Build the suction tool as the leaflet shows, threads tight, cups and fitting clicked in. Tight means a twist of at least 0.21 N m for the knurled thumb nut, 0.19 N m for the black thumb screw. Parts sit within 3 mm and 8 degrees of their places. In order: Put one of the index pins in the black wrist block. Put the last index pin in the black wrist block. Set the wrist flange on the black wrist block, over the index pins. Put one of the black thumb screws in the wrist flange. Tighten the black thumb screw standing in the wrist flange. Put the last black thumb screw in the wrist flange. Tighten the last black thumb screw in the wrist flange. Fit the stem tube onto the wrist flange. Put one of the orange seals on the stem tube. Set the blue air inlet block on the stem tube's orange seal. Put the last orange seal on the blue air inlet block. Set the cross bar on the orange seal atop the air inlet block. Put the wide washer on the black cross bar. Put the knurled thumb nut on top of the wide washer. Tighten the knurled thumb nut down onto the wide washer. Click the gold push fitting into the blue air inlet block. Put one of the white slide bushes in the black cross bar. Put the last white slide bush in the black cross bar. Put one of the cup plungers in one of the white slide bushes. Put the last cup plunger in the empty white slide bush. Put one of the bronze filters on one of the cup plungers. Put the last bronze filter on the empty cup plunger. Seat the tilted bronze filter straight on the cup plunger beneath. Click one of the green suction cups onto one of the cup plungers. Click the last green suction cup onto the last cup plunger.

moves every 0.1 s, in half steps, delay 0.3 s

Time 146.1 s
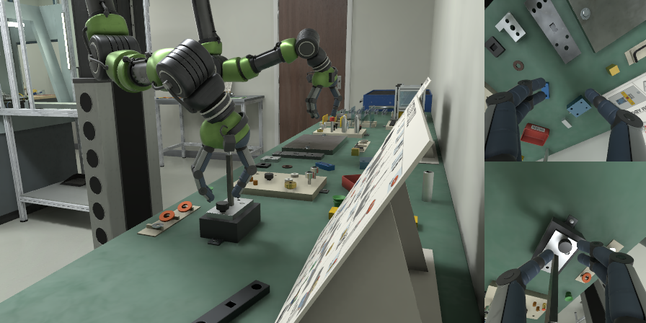C513 R490551428492599509403494477035t500474645i512526647m488526647e426487489 L569532581500600500590500545060t500539646i512462646m488462646e475495608

Re503550496 Le519550492
Re504552495 Le520552491
Re504552495 Le522552490
Re506552494 Le522552490
Re507552492 Le524552489
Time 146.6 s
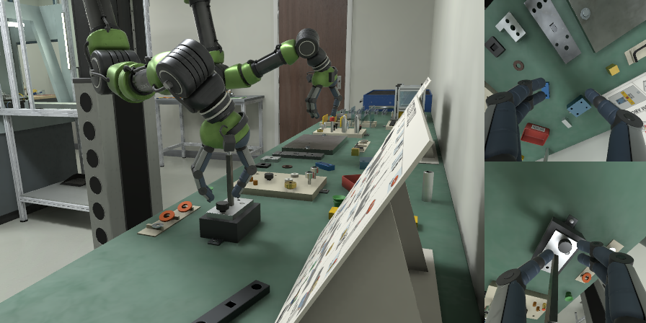C513 R490551428492599509403494477035t500474645i512526647m488526647e426495489 L569532581500600500590500544060t500539646i512462646m488462646e477503607

Re507552492 Le526552488
Re509552491 Le527552487
Re509552491 Le529550486
Re509550488 Le529550486
Re509550488 Le529548486
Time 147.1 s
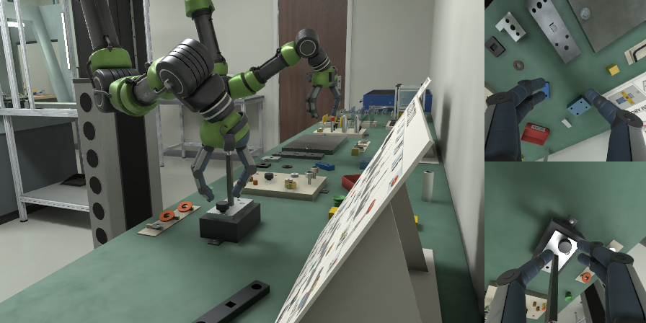C513 R490550428492599509403495477035t500474645i512526647m488526647e426506488 L569532581500600500590500544060t500539646i512462646m488462646e481513605

Re511548487 Le531548486
R498500501e511546487 L499500503e529544486
Re509540488 Le527538487
Re509532491 Le524532489
Re509524491 L498500501e520524491
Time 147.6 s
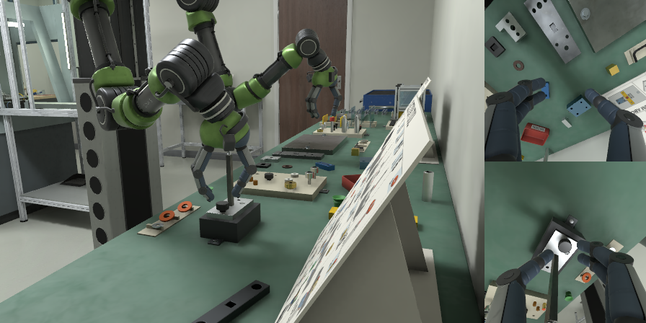C513 R490550428492599509403495477035t500474645i512526647m488526647e427516487 L569532581501600500590500544060t500539646i512462646m488462646e486523603

Le514518492
R499500503
hold
hold
hold
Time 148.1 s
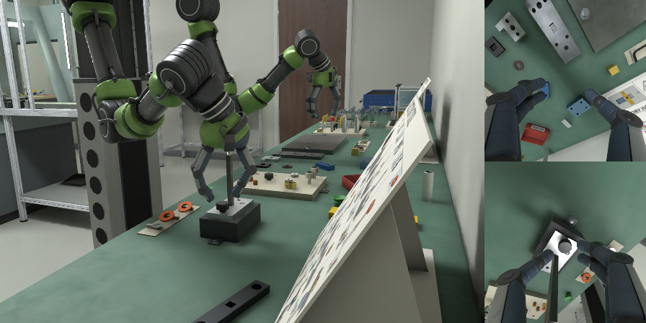C513 R490551428492599509403495477035t500474645i512526647m488526647e429523485 L569532581500600500590500545060t500539646i512462646m488462646e491530601

R476488493497512499500 L485508481
R450476484496526497500 L468518458497504499500t500496500i500504500m500504500
R423462471494546497500 L445526428497508499500t500488500i500512500m500512500
R407454462493562495500 L428530409496510500500t500488500
R398448460491574496500 L416530395496514500500t500491498i500507499m500507499
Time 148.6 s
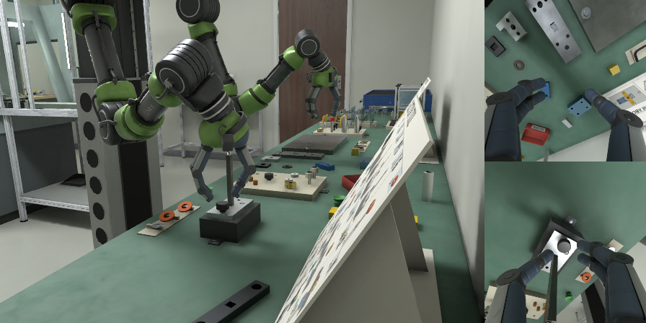C513 R488550428492599509402494479035t500474645i512526647m488526647e429524485 L568533579500600500590500544060t500539646i512462646m488462646e491530600

R400446459489580497500 L412532388494516501500t500497500i500502500m500502500
R405446463487578498500 L412536384494518501500t500491498i500506499m500506499
R412450464488572499500 L412538379492518502500t500482495i500513497m500513497
R425456470491558500500 L415538378492520502500t500497499i500503500m500503500
R439464476494544501500 L418536378492520502500t500507502i500497501m500497501
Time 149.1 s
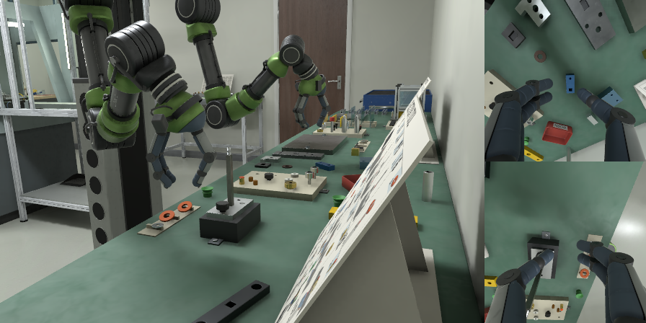C513 R471541420499600505403497523035t500474645i512526647m488526647e420527488 L554539560501600498593500537037t500527645i512473646m488473646e482532599

R460476485496526500500 L417536381492520502500
L415536385492518502500i500496501m500496501
L413538386492518502500
R496498502 L413538386492518502500
L419538392493516504500
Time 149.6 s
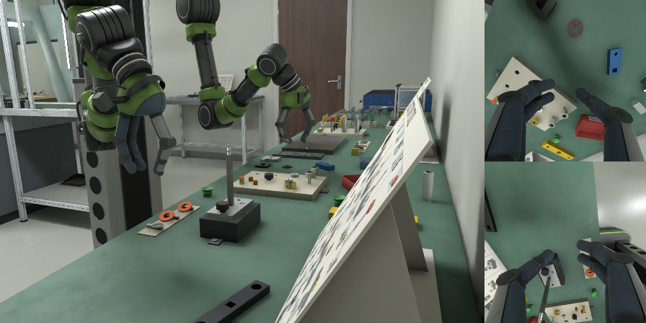C513 R458534415500600500416500554035t500474645i512526647m488526647e416528488 L537546536499600493597502524032t500525645i512476646m488476646e476533596

L427536403495512503500
L444538426495508503500
L462540448
L480530472
hold
